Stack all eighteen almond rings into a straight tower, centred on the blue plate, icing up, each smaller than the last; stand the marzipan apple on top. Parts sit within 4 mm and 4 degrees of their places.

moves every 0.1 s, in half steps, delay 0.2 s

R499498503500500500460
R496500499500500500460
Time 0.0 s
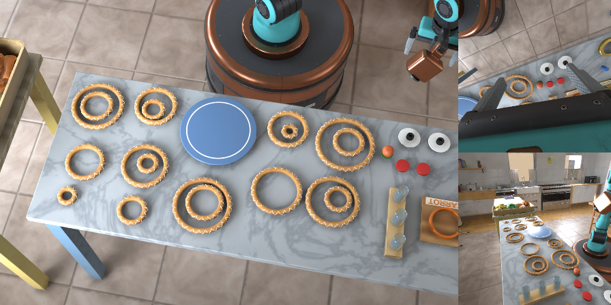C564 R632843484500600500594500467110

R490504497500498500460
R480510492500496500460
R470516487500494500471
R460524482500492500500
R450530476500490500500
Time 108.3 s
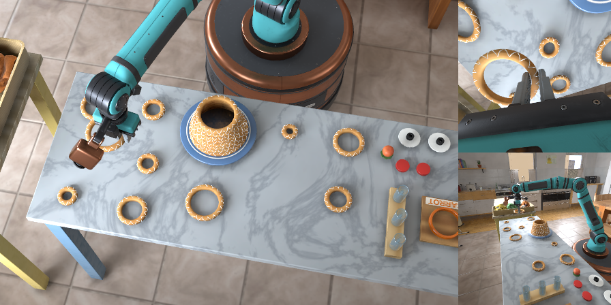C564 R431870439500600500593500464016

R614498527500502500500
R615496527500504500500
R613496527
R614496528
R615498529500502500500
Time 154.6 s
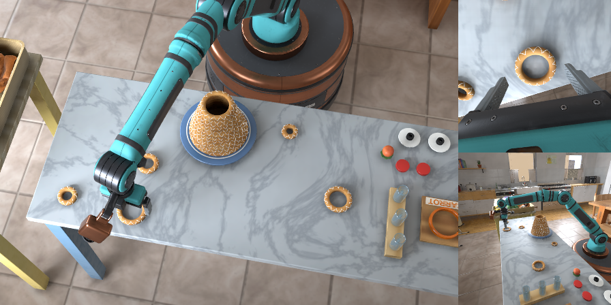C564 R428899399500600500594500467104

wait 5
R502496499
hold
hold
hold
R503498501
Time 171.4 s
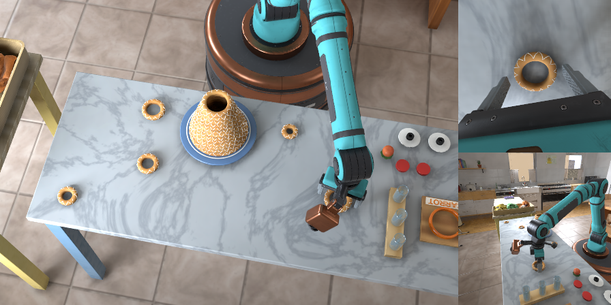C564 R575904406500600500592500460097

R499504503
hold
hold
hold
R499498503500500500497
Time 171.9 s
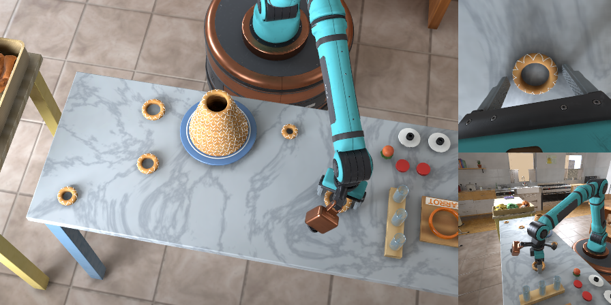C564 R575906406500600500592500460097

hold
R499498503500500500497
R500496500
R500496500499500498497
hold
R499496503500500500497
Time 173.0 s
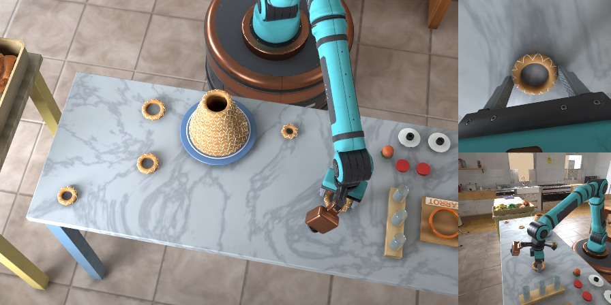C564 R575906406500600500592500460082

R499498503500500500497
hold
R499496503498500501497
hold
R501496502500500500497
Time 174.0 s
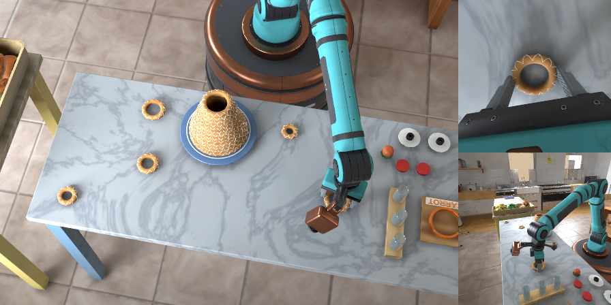C564 R575906406500600500592500460076

R498488501
R498478501
R499462503
R500448504
R499428503
R498412501
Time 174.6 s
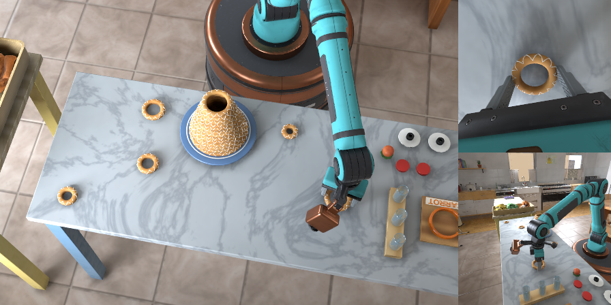C564 R575901406500600500592500460076

R499396503
R500384504
R502378504
R502378504
R495378504
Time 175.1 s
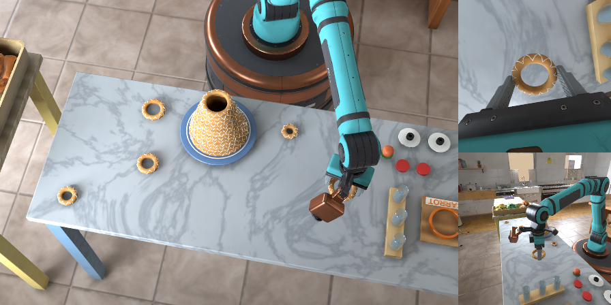C564 R575878406500600500592500460076

R483380512
R455400526
R428428544
R405460558
R400482565
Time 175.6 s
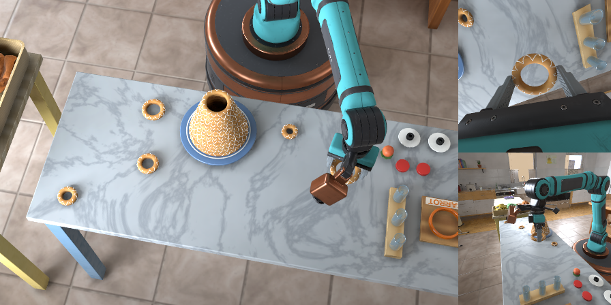C564 R568855410500600500592500460076

R399494570
R400498572
R398498572
R397498569
R396500567
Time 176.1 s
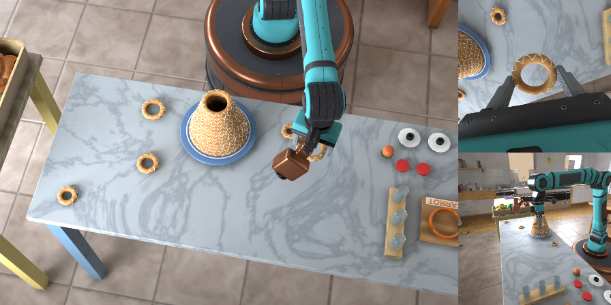C564 R544854426500600500592500460076

R397500564
R396500567
R395498569
R394496572
R396496571
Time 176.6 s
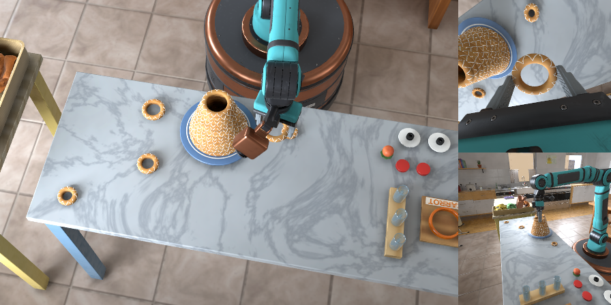C564 R523854439500600500592500460076

R397496569
R400498567
R407498562
R418500557
R435500546
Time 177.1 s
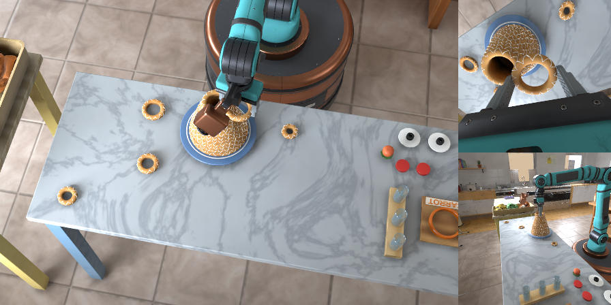C564 R500854454501600500592499460076

R450506535
R468512521
R483516512
R495516504
R501514502
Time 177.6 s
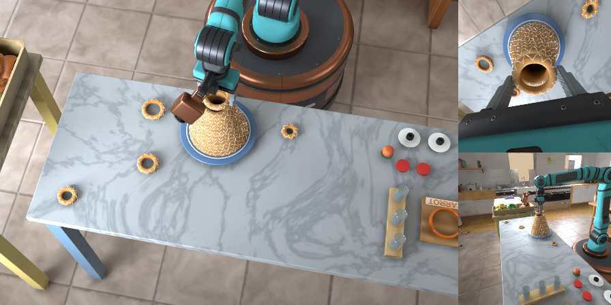C564 R489856461500600500592500460076

R501510502
hold
R501500502
R501498502
hold
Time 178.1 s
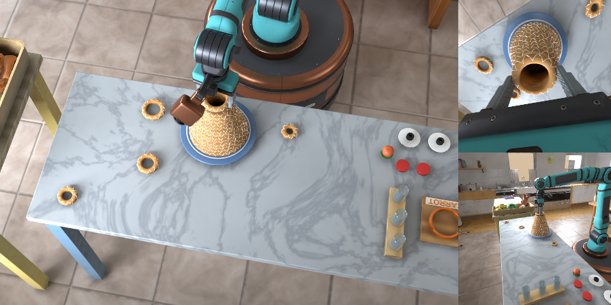C564 R489859461500600500592500460076

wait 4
R503498501
hold
hold
hold
R501498502
R501502502
R501504502
R501506502
R501506502
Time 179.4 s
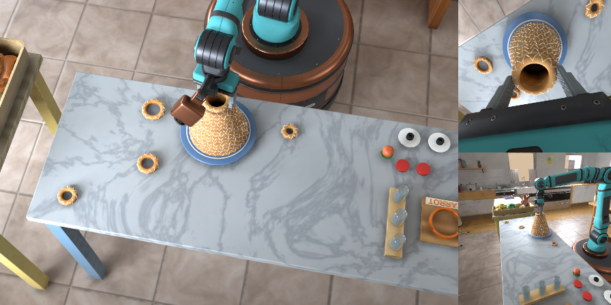C564 R490860461500600500592500460076

R501504502
R501502502
R501502502
hold
hold
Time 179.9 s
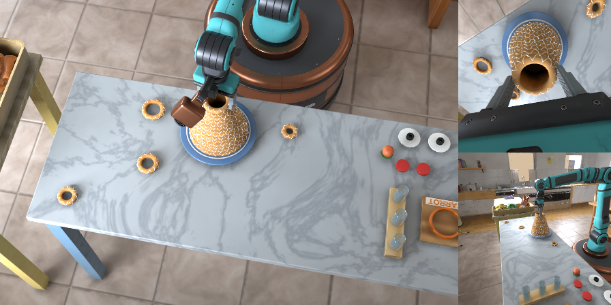C564 R490861461500600500592500460076

R501500502
hold
R501500502
R501498502
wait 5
R501498502500500500516
hold
hold
hold
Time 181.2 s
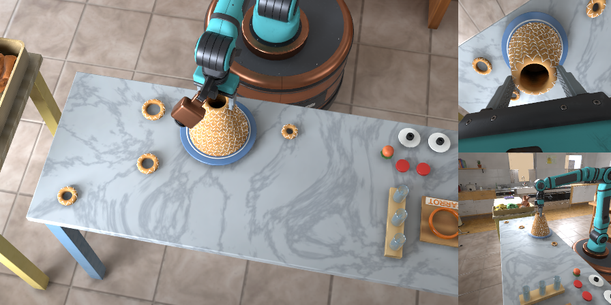C564 R490861461500600500592500460092

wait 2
R501488502498500501496
R501478502
R501464502
R495454504
R478448510
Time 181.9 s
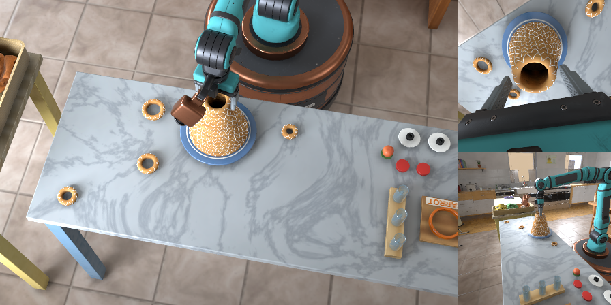C564 R490858461500600500592500460088

R455452517
R428468529
R407486536
R394498542
R390502542
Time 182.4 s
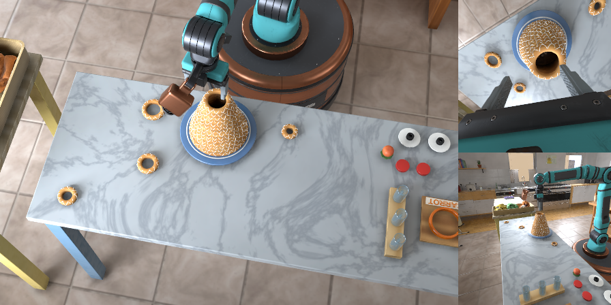C564 R478850465500600500592500460088

R388502543
R388504543
R389514542
R398526542
R418554536
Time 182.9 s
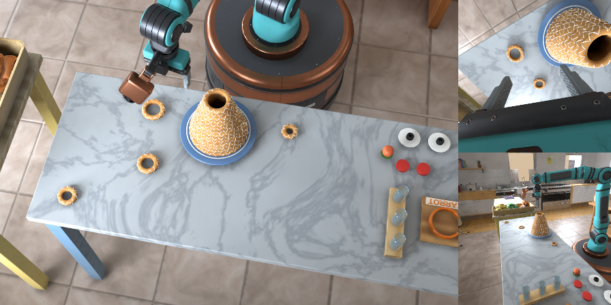C564 R453852474500600499592499460088

R440578528
R467602519
R483612512
R499614507
R502612504500500500500
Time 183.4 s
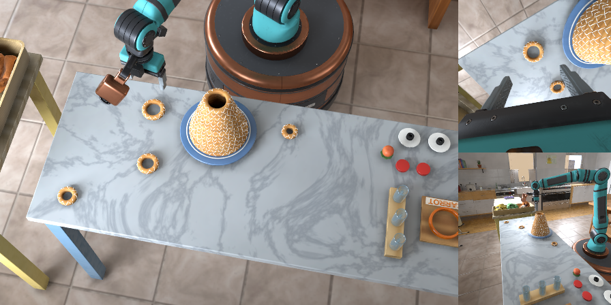C564 R440870480500600500592500460088

R503604503
R501594502
R500576500
R500558500
R502540499
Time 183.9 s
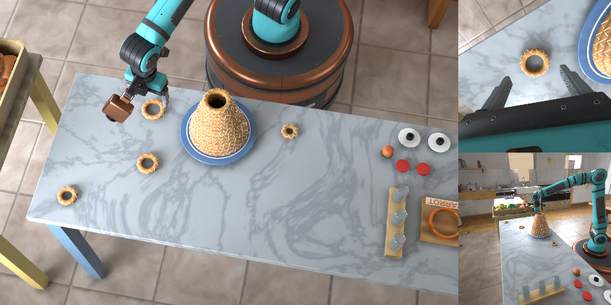C564 R440893480501600500592499460088

R503528501
R503514501
R503506501
hold
hold
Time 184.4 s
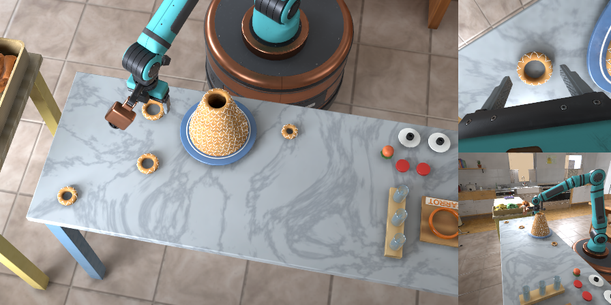C564 R440900480500600500592499460088

hold
hold
R503496501
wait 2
R503500501
R501504502
R500508500
R500510500
R500510500
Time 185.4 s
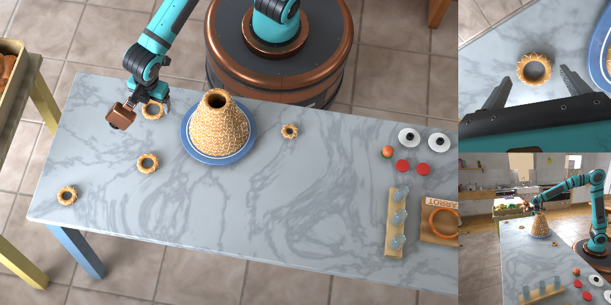C564 R440901480500600500592499460088

R502510499
R500510500
R503510501
R502510504
R503510503
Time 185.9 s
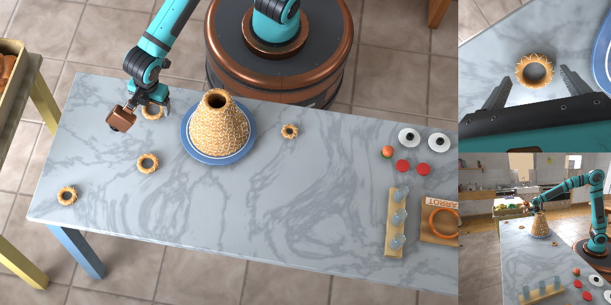C564 R439904480501600500592499460088

R501508502
hold
R501500502
hold
R503498501
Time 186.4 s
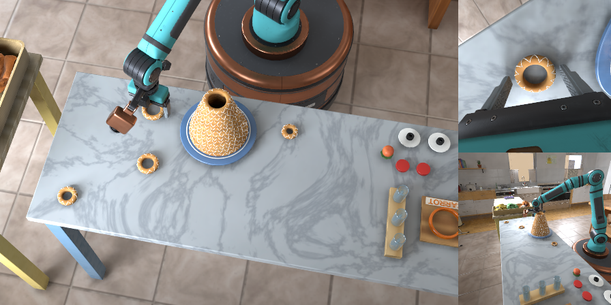C564 R439906480500600500592499460088

hold
R503498501500500500497
hold
R503496501500500500497
hold
R503496501500500500497
hold
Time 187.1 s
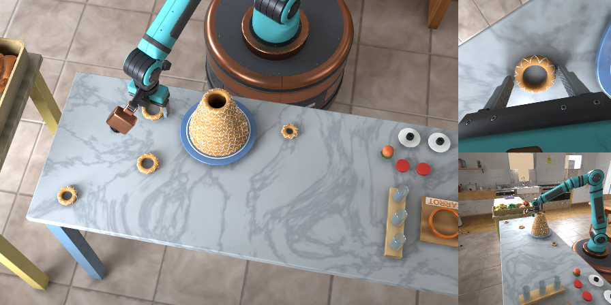C564 R440906480501600500592499460082

R501498502500500500497
hold
R500498500500500500497
hold
R503498501500500500497
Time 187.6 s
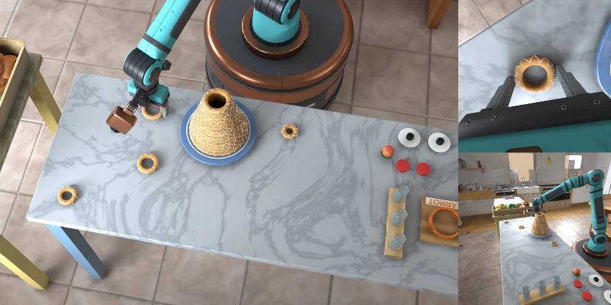C564 R440906480501600500592499460073

hold
R503496501501500502497
hold
hold
R503498501500500500497
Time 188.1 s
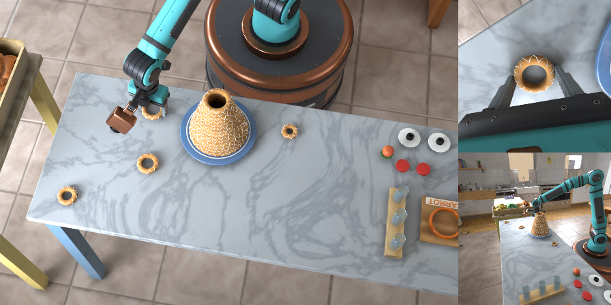C564 R440906480500600500592500460072

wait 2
R503488501
R503478501
R503462501
R503448501
R503432501
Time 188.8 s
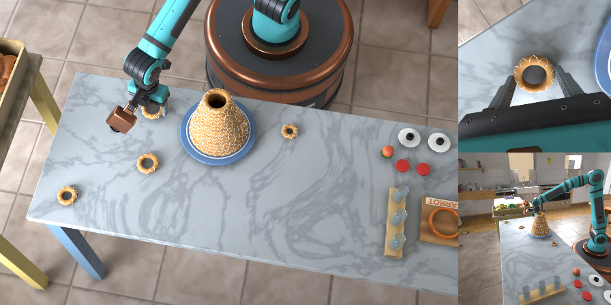C564 R440903480500600500592500460072

R503418503
R503400503
R501384502
R501376502
R502376504
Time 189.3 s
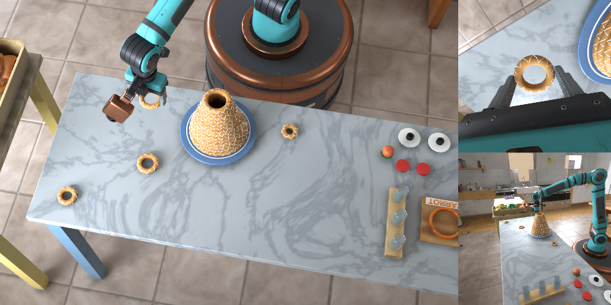C564 R440884480500600500592500460072

R503378503
R511380500
R532390488
R558408477
R583438466
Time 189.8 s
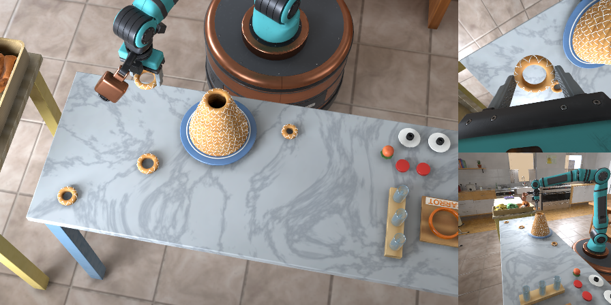C564 R441857480500600500592500460072

R601468461
R612490456
R616498456
R616500456
R613502458
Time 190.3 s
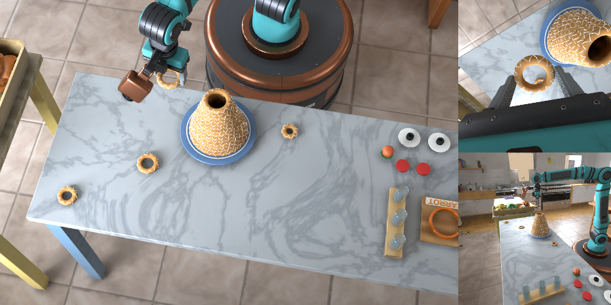C564 R465850470500600501592500460072

R603502460
R590504466
R571504474
R557508480
R536512489
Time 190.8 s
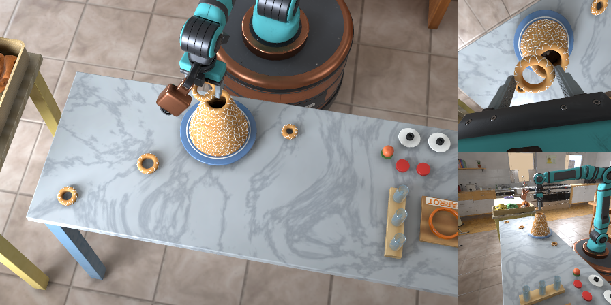C564 R485851463500600501592501460072

R522516495
R508516499
R503512501
R500508500
R501506502
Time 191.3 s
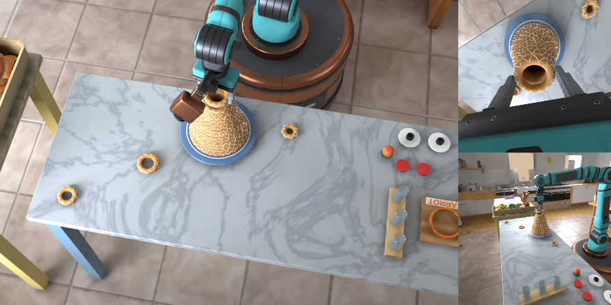C564 R490854461500600501592500460072

hold
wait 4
R499498503
hold
hold
hold
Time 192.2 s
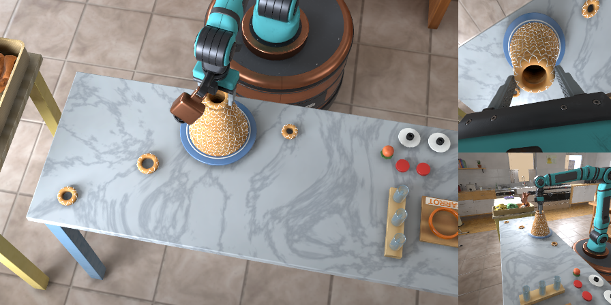C564 R490855461500600500592500460072

R499498503
R499500503
R499504503
R501508502
R501510502
hold
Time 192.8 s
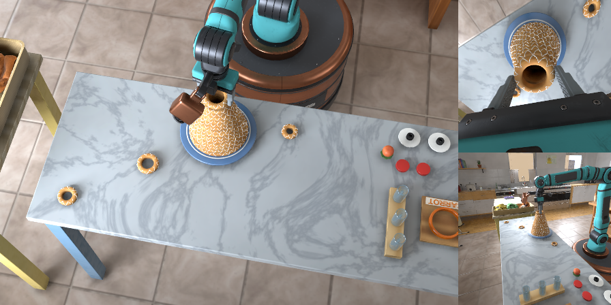C564 R489856461500600500592500460072

R501504502
hold
R501502502
hold
R501500502
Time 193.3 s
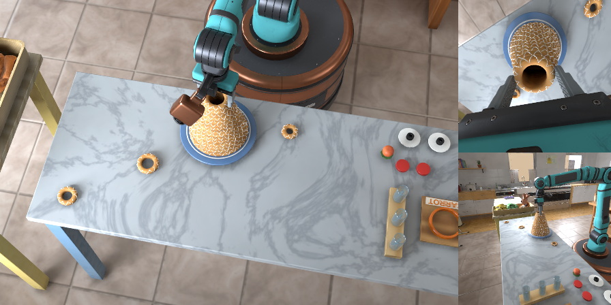C564 R489858461500600500592500460072

R501498502
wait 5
R501498502500500500514
hold
hold
hold
hold
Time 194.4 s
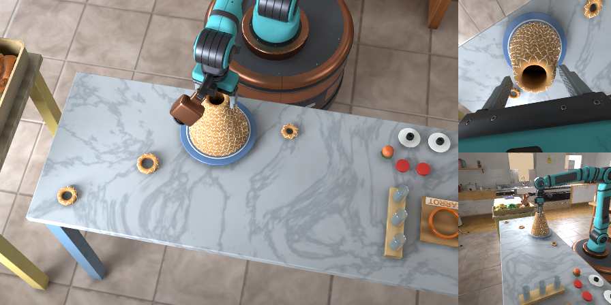C564 R489858461500600501592500460086

hold
R501490502498500501497
R499480503
R499466503
R496454500500498500500
R481448491
R461450480500494500500
R431468466500488500503
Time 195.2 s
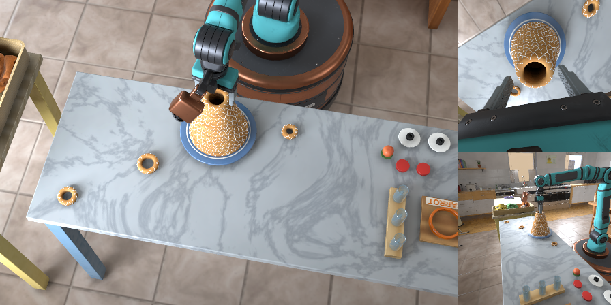C564 R489852461500600500592500461083

R411486457500482500500
R397498452500480500497
R396502452500478500500
R396502451500478500500
R395502451500478500500
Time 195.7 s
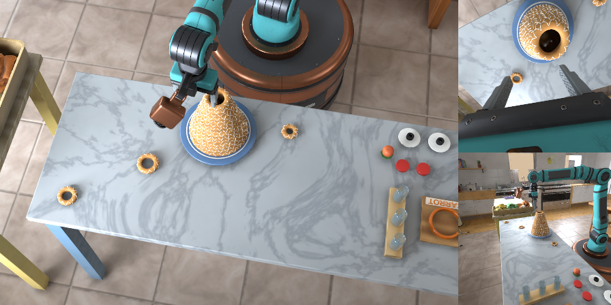C564 R472847452501600500596499471083

R395504449500478500500
R398508450500478502500
R405526453500478502503
R418546457500478502500
R441574470498478500497
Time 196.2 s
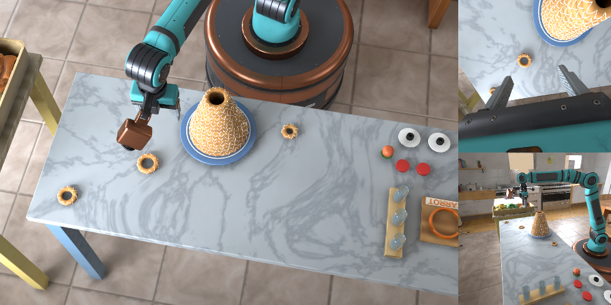C564 R448849441501600500599499488083

R465594482498478500500
R488608494498484500500
R500614498500490502500
R502616500
R502612502
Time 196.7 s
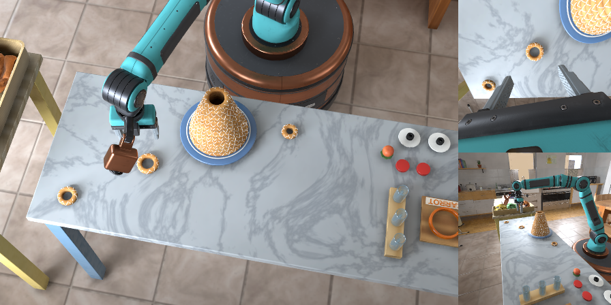C564 R437868435501600500600499504083

R502602502500500500503
R502588502
R502572502498500500497
R502558502
R502542502
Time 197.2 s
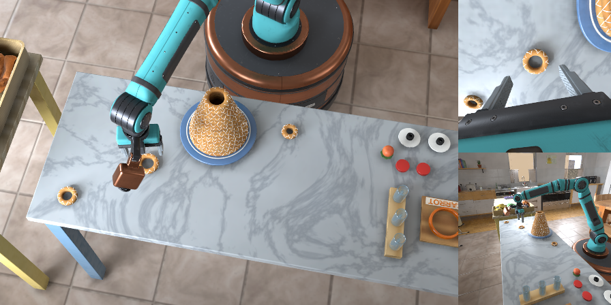C564 R437892435501600501600499505085

R502530500
hold
hold
R502498502500500500503
hold
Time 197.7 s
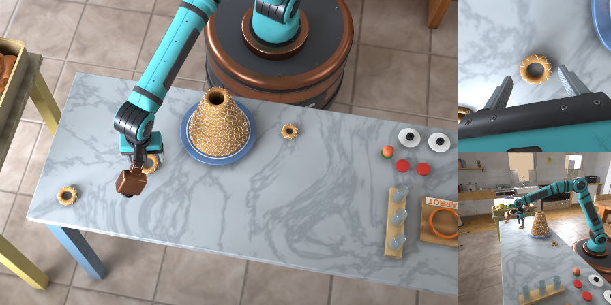C564 R437900435501600500600499505083

R502498502500500500497
hold
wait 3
R502496500
R502496500500500500503
hold
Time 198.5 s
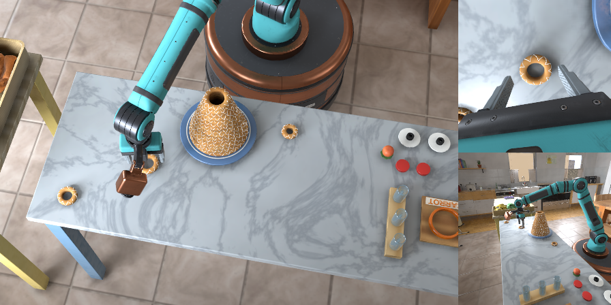C564 R437900435501600500600499505083

R502498500500500500497
hold
hold
hold
hold
hold
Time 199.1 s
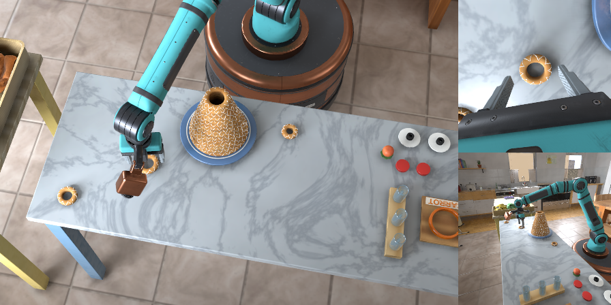C564 R438900435501600500600499505083

R502500502500500502503
R504504502
R506508502
R506508500500500500497
R504510500
R502510500500500500497
R500510502
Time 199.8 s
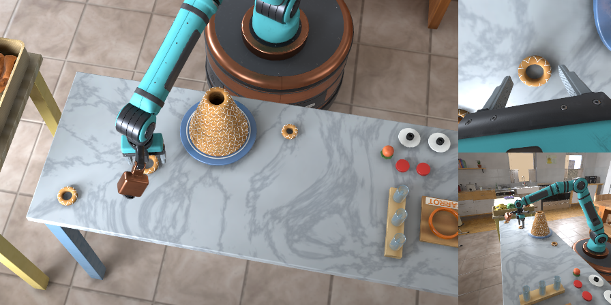C564 R438902435500600500600500505083

R500508502
R502508502
R502510502
R502508502
hold
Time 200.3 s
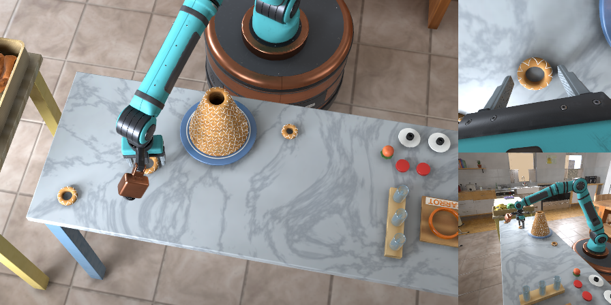C564 R438905435500600500600500505082

hold
hold
R502498500500500500497
hold
R502498500500500500497
hold
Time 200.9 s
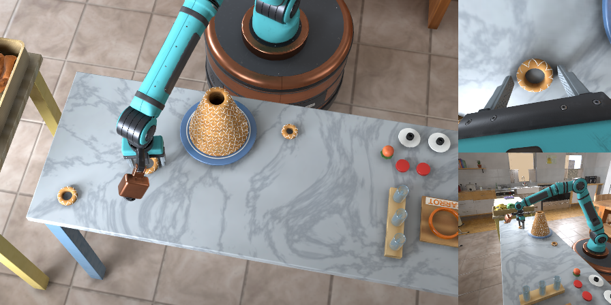C564 R438906435500600500600500505079

R502496502500500500497
hold
R502496502500500500497
hold
R502496500500500500497
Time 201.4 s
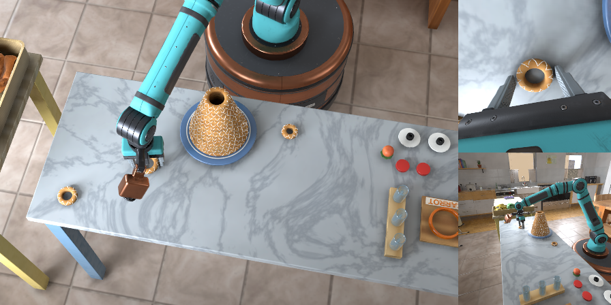C564 R438906435500600500600500505070

R502498500
R502498500500500500497
hold
R502498502500500500497
hold
